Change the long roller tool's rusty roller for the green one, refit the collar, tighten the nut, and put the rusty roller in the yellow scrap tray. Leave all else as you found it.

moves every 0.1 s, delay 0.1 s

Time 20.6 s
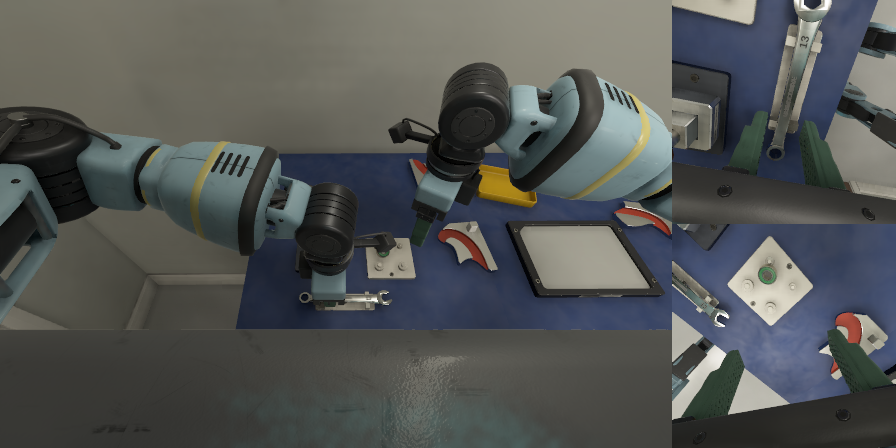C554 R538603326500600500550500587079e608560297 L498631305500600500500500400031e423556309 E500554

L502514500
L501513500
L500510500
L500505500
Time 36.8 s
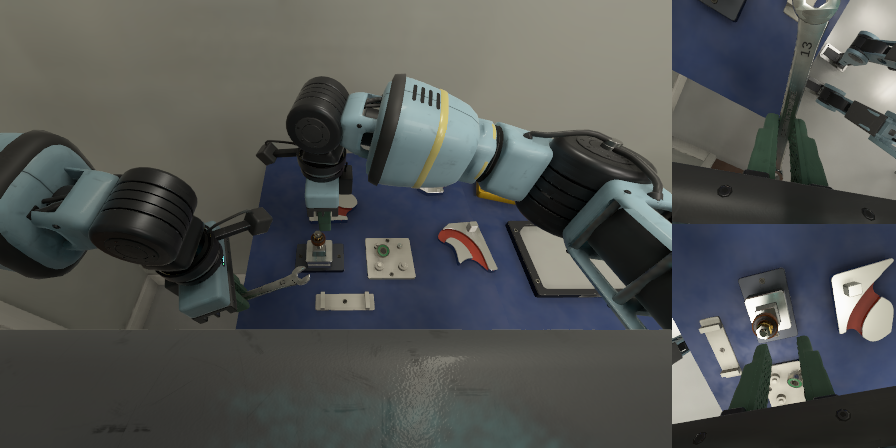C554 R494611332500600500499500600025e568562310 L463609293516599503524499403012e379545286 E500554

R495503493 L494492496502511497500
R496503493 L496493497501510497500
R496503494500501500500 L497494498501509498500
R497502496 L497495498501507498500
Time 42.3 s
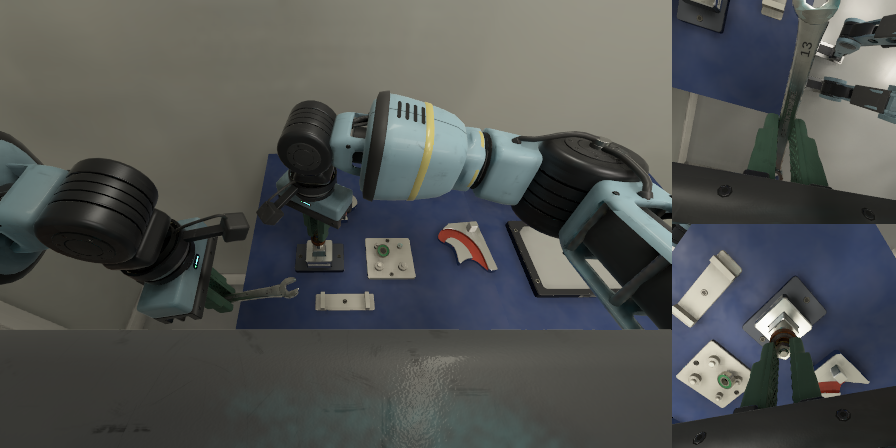C554 R491616328500600500412500548013e566562310 L461605292521598502508500400012e373543281 E500554

R500500500500479500500
R500500500500461500500
R500500500500453500500
R500500500500451500500
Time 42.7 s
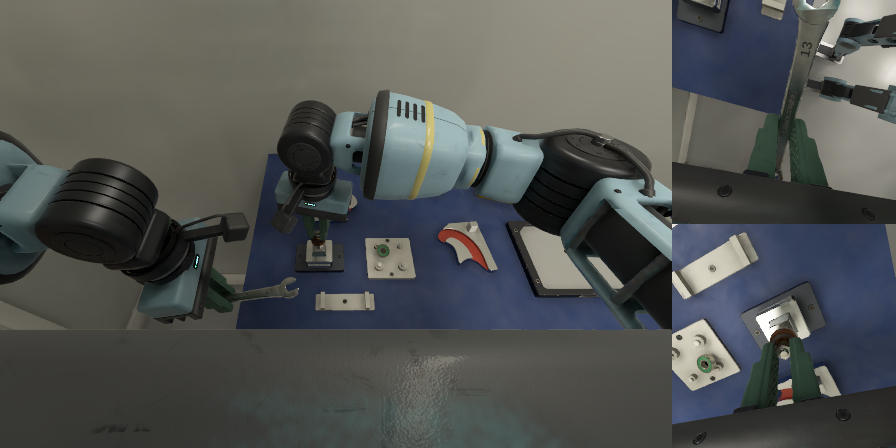C554 R491616328500600500400500493013e566561310 L461605292521598502508500400012e373543281 E500554

R500500500500450500500
R500500500501450500500
R500500500501451500500
R500500500500462500500
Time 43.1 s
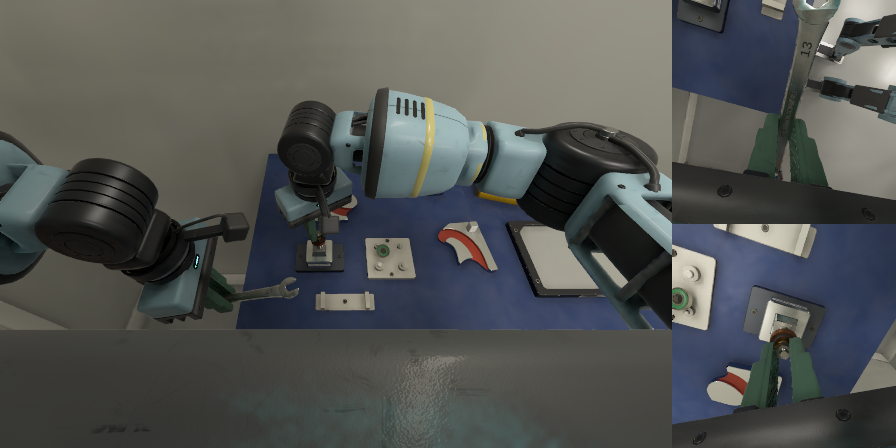C554 R491616328500600500425500434013e567559311 L461605292521598502508500400012e373543281 E500554

R500500500500482500500
R500500500500495500500
hold
hold
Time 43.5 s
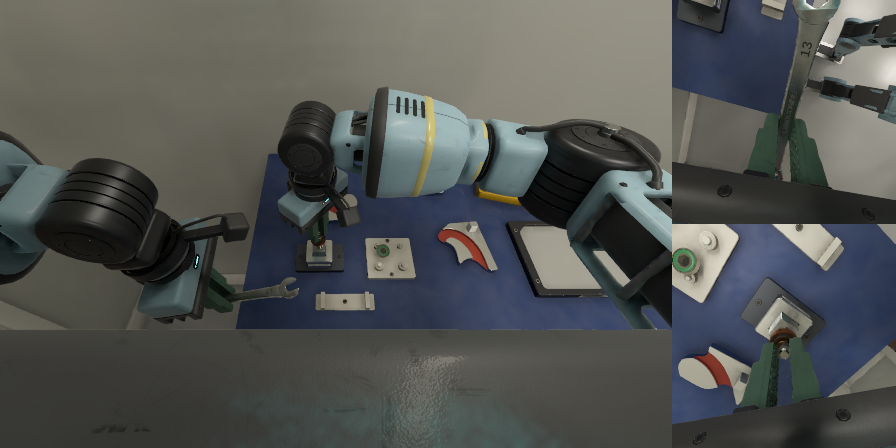C554 R491616328500600500437500422013e567559311 L461605292521598502508500400012e373543281 E500554

R500499500
R501498500
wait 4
R500499500
hold
R500498500
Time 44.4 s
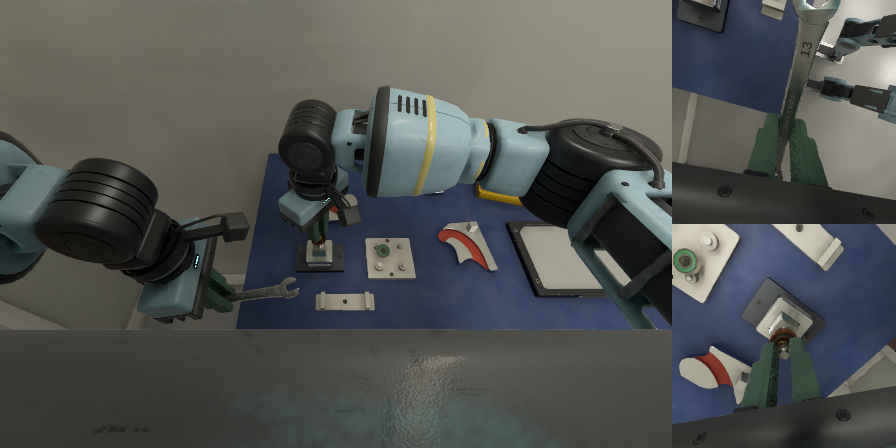C554 R492615328500600500437500422013e567558311 L461605292521598502508500400012e373543280 E500554

hold
hold
R500499500
hold
hold
R500499500
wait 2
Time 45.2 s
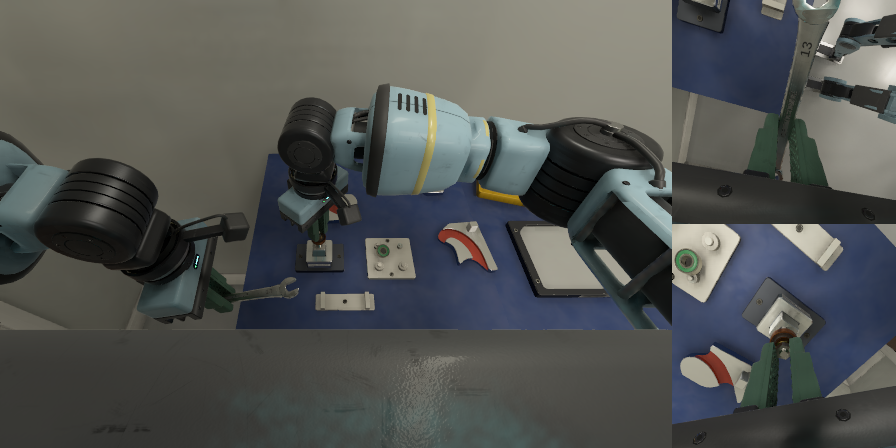C554 R491615328500600500437500422013e567558311 L461605292521598502508500400012e373543280 E500554

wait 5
R500500500
R500501500
R500502500
hold
R500501500
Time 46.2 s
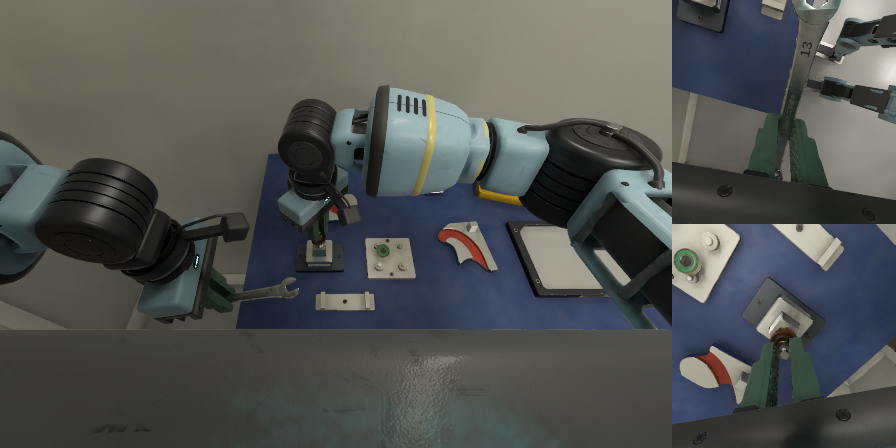C554 R491615328500600500437500422013e567558311 L461605292521598502508500400012e373543281 E500554

R500501500
hold
hold
hold
R500500500500500500514
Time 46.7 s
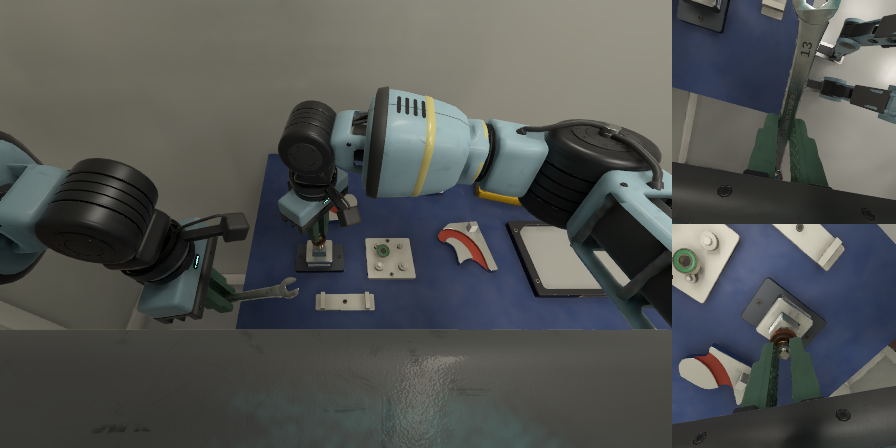C554 R492616328500600500437500422013e567559311 L461605292521598502508500400012e373543281 E500554

R500500500500500500509
hold
hold
hold
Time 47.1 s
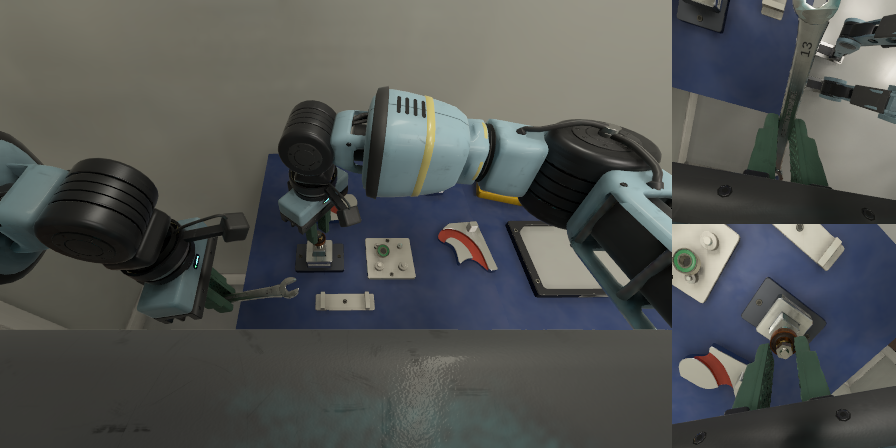C554 R491616328500600500437500422022e567559311 L461605292521598502508500400012e373543281 E500554

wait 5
R500500499
hold
R500500500
hold
R500500500500503500500
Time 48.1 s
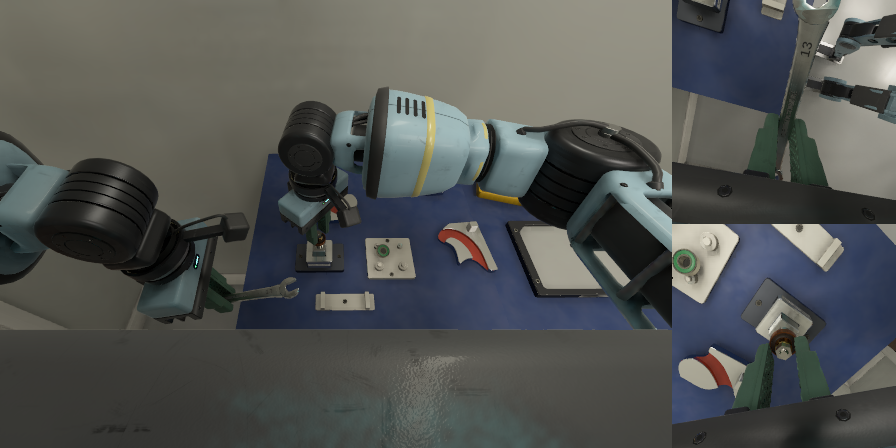C554 R491616328500600500437500423022e567559311 L461605292521598502508500400012e373543281 E500554

R500500500500521500500
R500500500500540500500
R500500500500548500500
R499500500500549500500
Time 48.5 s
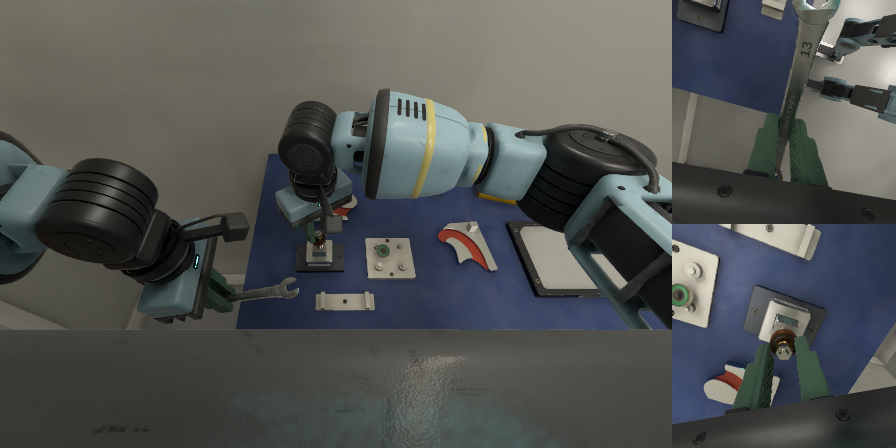C554 R491616328500600500408500461022e567561310 L461605292521598502508500400012e373543281 E500554

R500500500500549500500
R500500500500550500500
R500500500500550500500
R500500500500549500500
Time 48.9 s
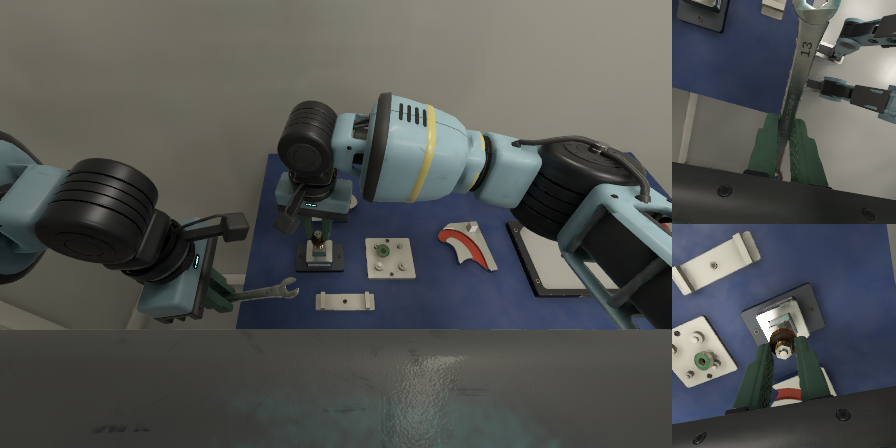C554 R491616328500600500410500543022e566564309 L461605292521598502508500400012e373543281 E500554

R500500501500549500500
R500500500500550500500
R500500500500550500500
R500500499500550500500
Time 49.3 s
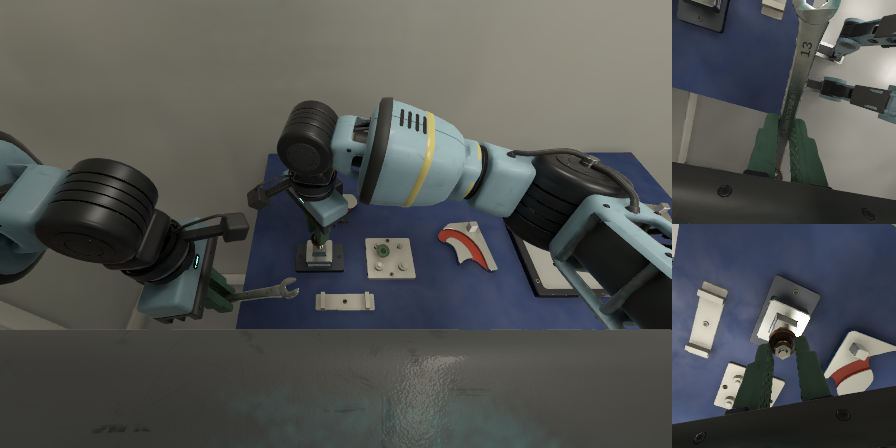C554 R491616328500600500454500589022e566568308 L461605292521598502508500400012e373543280 E500554

R500500500500550500500
R500500500500549500500
R500501500500549500500
R500500500500550500500
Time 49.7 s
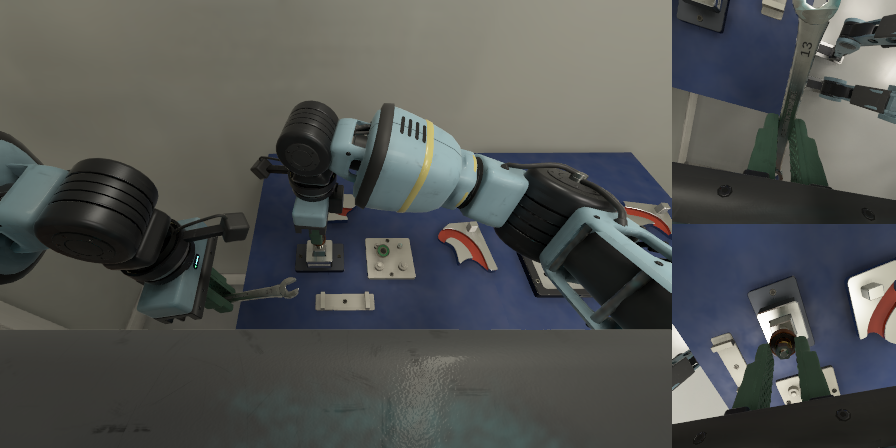C554 R491616328500600500527500596022e565573307 L461605292521598502508500400012e373543281 E500554

R500500500500544500500
R501500500500525500500
hold
R500500500
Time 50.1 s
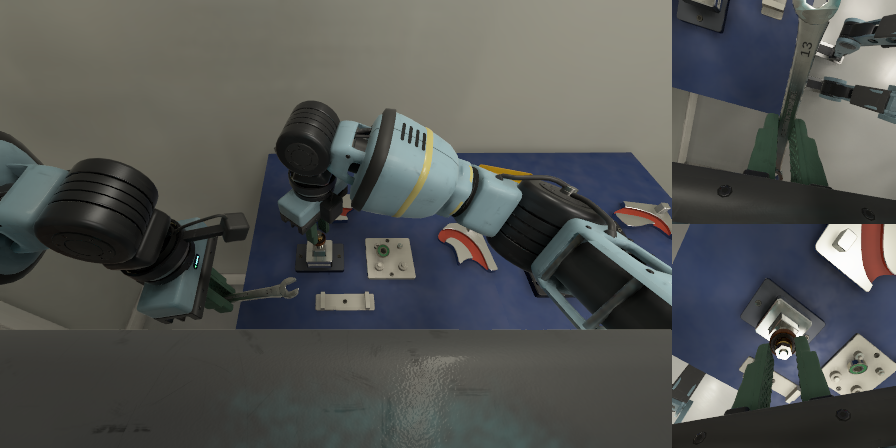C554 R492616328500600500563500577022e564576305 L461605292521598502508500400012e373543281 E500554

hold
hold
R500500499500500500494
hold
hold
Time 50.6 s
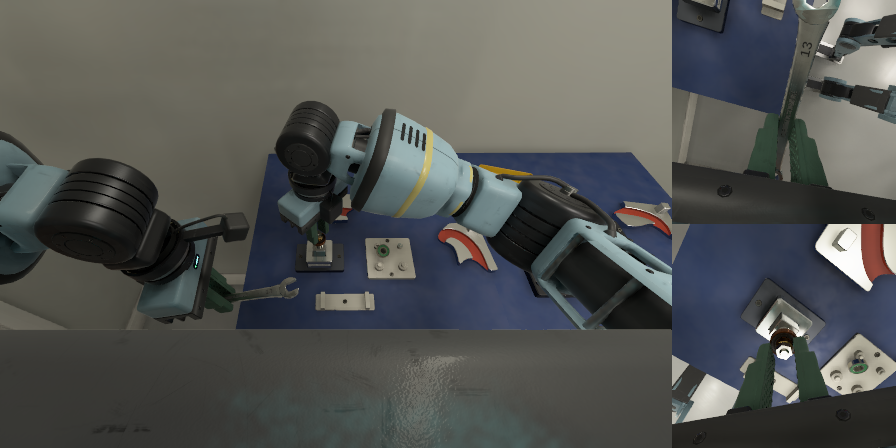C554 R492616328500600500563500577016e564576305 L461605292521598502508500400012e373543281 E500554

R500500500500500500494
hold
R500500500500500500496
hold
R500500500500500500496
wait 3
R500500500500493500500
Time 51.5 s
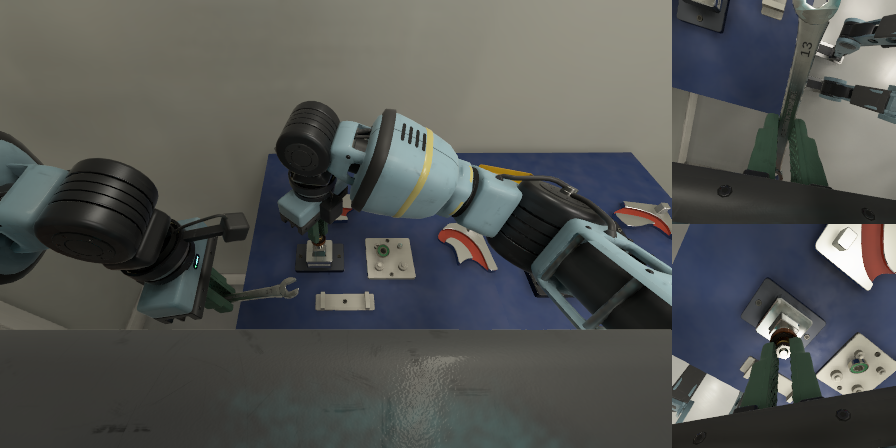C554 R492616328500600500563500577013e564576305 L461605292521598502508500400012e373543281 E500554

R500500500500474500500
R500500500500456500500
R500500501500449500500
R500500501500448500500
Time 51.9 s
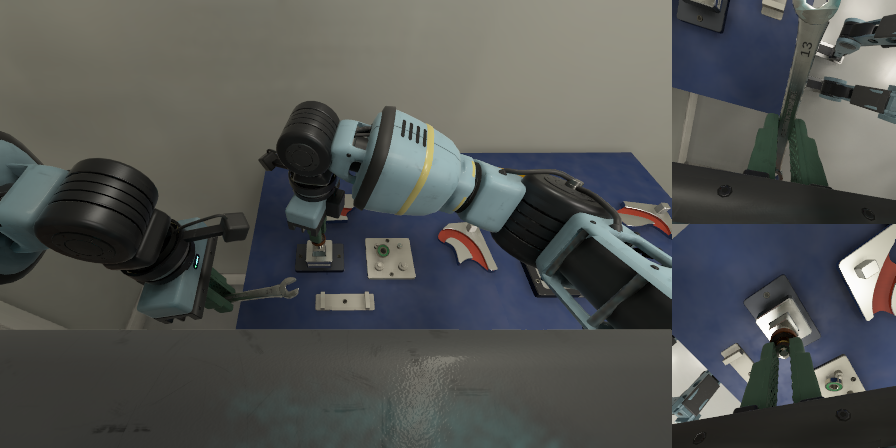C554 R492616328500600500513500599013e565573307 L461605292521598502508500400012e373543281 E500554

R500500500501448500500
R501500500501448500500
R500500501500448500500
R500500501500448500500
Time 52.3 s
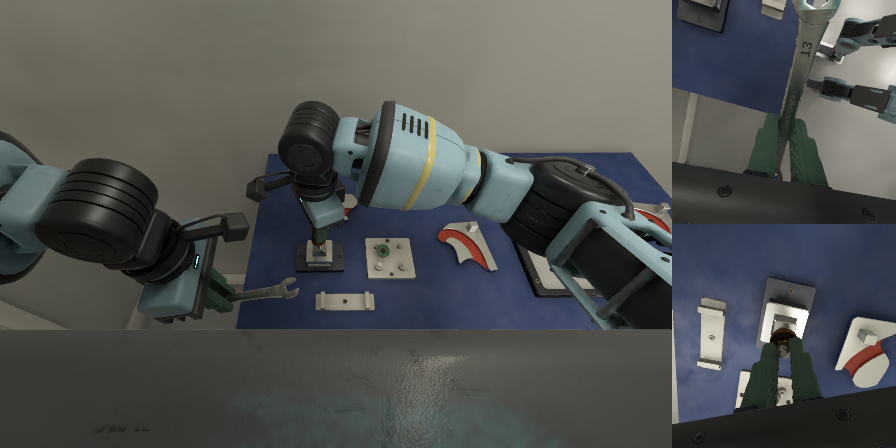C554 R492616328499600500432500573013e566569308 L461605292521598502508500400012e373543281 E500554

R500500500500448500500
R500500500501448500500
R500500500501448500500
R500500500500448500500
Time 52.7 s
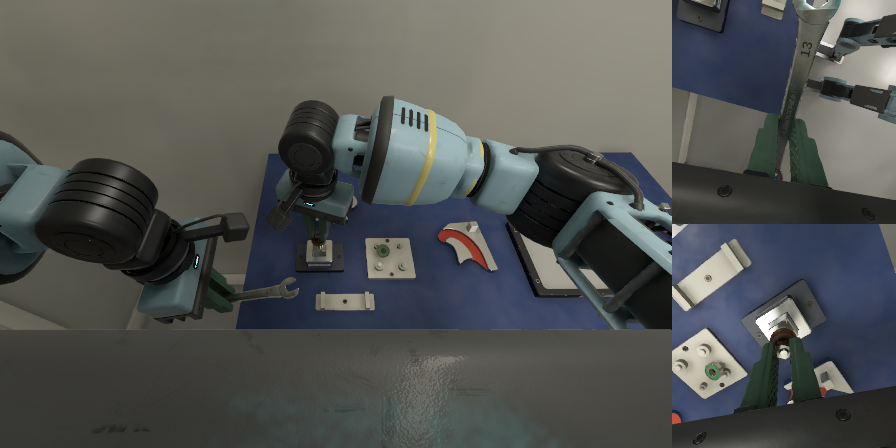C554 R491616328499600500400499503013e567565309 L461605292521598502508500400012e373543281 E500554

R500500500500448499500
R500500500500448499500
R500500500500447500500
R500500500500454500500
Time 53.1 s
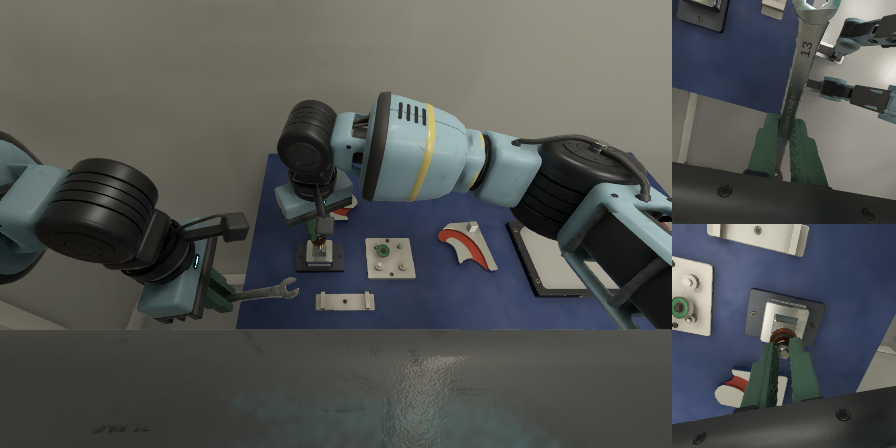C554 R491616328500600500421500439013e567562310 L461605292521598502508500400012e373543281 E500554

R500500500500474500500
R500500501500492500500
hold
hold
